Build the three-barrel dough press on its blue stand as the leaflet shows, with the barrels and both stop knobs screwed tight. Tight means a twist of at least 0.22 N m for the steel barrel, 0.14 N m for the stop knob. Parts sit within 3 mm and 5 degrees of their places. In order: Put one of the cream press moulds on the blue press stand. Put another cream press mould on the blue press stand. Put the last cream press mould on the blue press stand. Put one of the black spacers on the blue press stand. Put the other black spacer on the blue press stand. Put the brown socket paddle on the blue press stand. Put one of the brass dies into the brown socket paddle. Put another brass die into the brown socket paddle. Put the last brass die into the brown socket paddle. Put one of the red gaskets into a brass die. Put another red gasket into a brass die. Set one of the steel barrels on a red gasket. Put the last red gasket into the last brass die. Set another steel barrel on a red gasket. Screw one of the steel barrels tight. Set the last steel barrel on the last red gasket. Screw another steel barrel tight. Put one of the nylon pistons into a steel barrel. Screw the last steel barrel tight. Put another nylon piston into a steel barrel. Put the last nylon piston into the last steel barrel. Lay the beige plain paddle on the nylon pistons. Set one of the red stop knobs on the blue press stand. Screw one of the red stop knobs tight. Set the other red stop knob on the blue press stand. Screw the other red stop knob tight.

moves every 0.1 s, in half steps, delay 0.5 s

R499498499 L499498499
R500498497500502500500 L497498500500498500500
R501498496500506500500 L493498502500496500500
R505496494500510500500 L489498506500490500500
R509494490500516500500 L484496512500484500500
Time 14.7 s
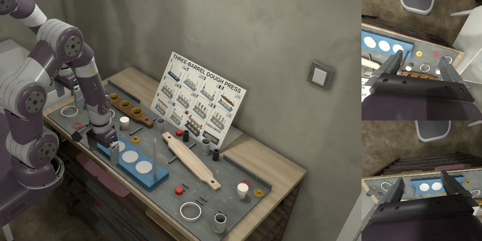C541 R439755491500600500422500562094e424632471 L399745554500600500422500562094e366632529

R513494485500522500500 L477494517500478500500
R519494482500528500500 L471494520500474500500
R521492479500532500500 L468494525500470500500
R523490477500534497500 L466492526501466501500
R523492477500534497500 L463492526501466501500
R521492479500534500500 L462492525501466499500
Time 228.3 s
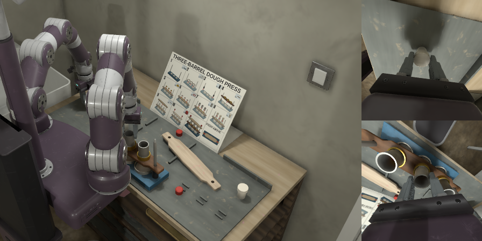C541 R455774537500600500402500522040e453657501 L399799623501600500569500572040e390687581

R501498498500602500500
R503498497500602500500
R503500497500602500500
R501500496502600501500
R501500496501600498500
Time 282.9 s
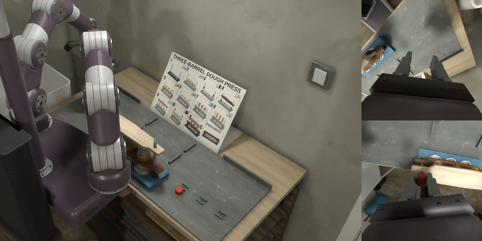C541 R428754563500600500589500454029e439658506 L410755613500600499501501600050e392656561

R500502497500602500500
R500502497500602500500
R498502499500602500500
R498502499500600500500
R500502497500600500500
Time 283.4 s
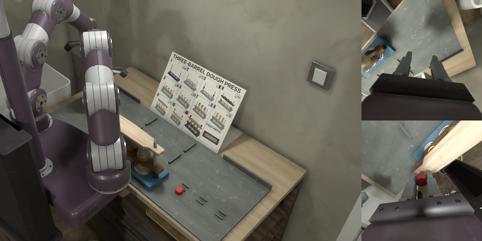C541 R428754563500600500517500401029e439658506 L410755613500600499501501600050e392656561

R500502497500602500500
R500502497500602500500
R500502497500602500500
R500502497500602500500
R500502497502602501500
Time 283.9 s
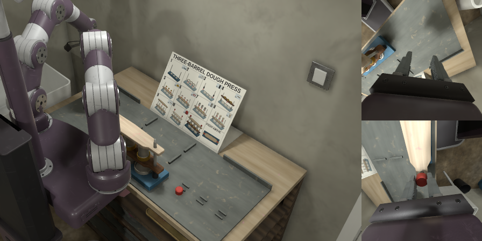C541 R428755562501600500430500429029e439658506 L410755613500600499501501600050e392656561

R500502497500602500500
R500502497500602500500
R500502497500600500500
R500502497500600500500
R500502497500602500500
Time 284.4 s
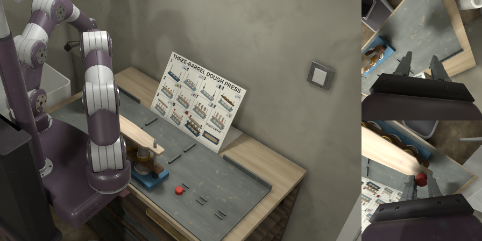C541 R428755562500600499401500516029e439658506 L410755613500600499501501600050e392656561

R500502497500602500500
R500502497500602500500
R500502497500602500500
R500502497501602498500
R500502497501600498500
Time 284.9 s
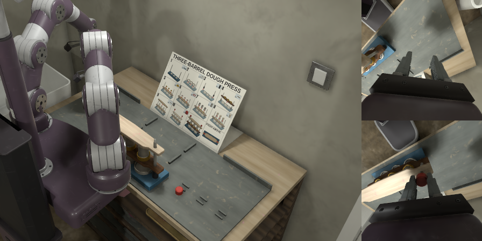C541 R428755562500600499464500593029e439658506 L410755613500600499501501600050e392656561

R500502497500592500500
R500502497500580500500
R500502497500558500500
R500502497500536500500
R500502497500518500500
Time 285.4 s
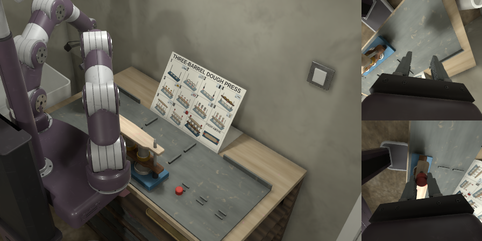C541 R428755562500600500547500588029e439658506 L410755613500600499501501600050e392656561

hold
hold
R500502497500502500514
R500502497500502500513
hold
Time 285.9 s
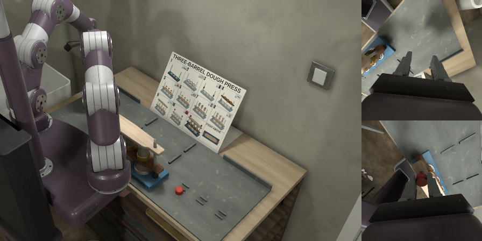C541 R428755563500600500590500544029e439658506 L410755613500600499501501600050e392656561

hold
R501498496502498501500
R501498496502486501500
R500498497500468500500
R500498497500442500500
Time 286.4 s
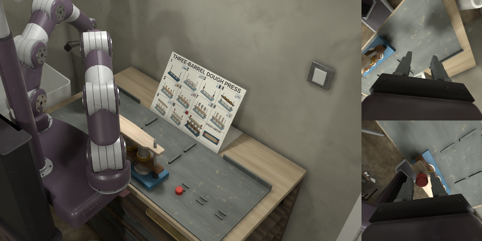C541 R428755563500600500591500541042e439658507 L410756613500600499501501600050e392656561

R500498497500418500500
R500498497500404500500
R500498497500398500500
R500498497500396500500
R500500497502394501500
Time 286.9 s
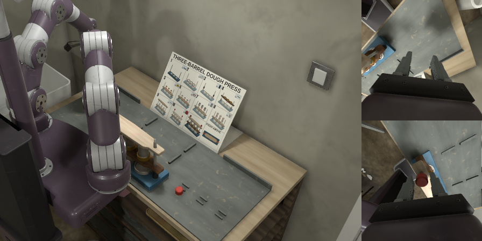C541 R428755562500600500586500551042e439658506 L410755613500600499501501600050e392656561

R500500497502394501500
R503498497500394500500
R503498497500394500500
R500498497500394500500
R500498497500394500500
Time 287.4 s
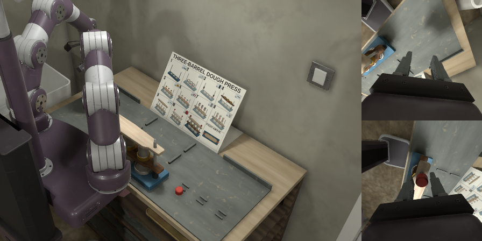C541 R428755562500600500515500599042e439658506 L410755613500600499501501600050e392656561

R500498497500394500500
R500498497500396500500
R500498497500396500500
R501498496500394500500
R501500496500394500500
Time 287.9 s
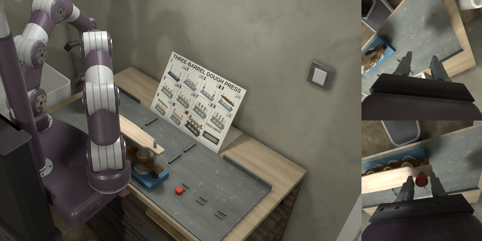C541 R428755562500600500424500565042e439658506 L410755613500600499501501600050e392656561

R500500497500394500500
R500498497500394500500
R501496498502394501500
R501498498502394501500
R500498497501396498500
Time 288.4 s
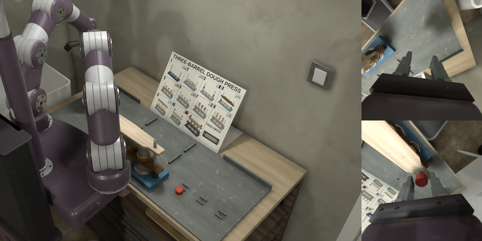C541 R428755562500600499404500471042e439658507 L410755613500600499501501600050e392656561

R500498497501396498500
R501498496500394500500
R501500496500394500500
R500500497500394500500
R500498497500396500500
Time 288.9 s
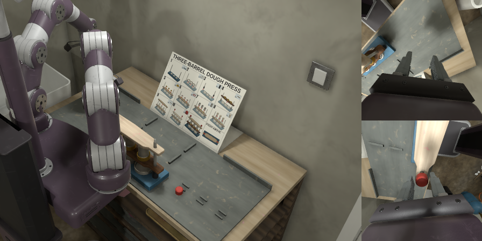C541 R428755563500600500473500404042e439658507 L410755613500600499501501600050e392656561

R500498497500400500500
R500498497502410501500
R500498497502432501500
R501498496500456500500
R501498496500480500500
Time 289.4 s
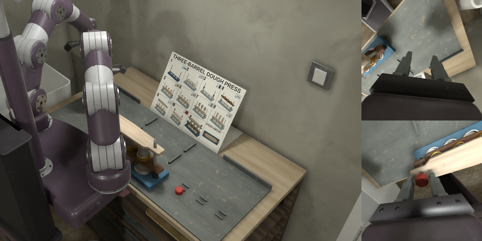C541 R428755562500600500566500425042e439658506 L410755613500600499501501600050e392656561

R501498498500494500500
hold
R500498497500500500483
hold
hold
